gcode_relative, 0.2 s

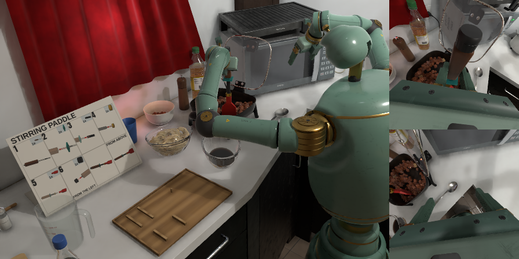R 441 -202 1194, 48 -12 -87, -26 -96 -1, 98. L 615 62 1191, 48 -68 -55, -82 -57 -1, 26. Base. Camera -498 1089 1801, 69 -51 -51, -63 -77 -8

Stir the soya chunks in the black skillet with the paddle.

T2 G91 G1 X2.5 Y-18.1 Z-0.4 A0.1 B-0.1 C6.9 S0.2
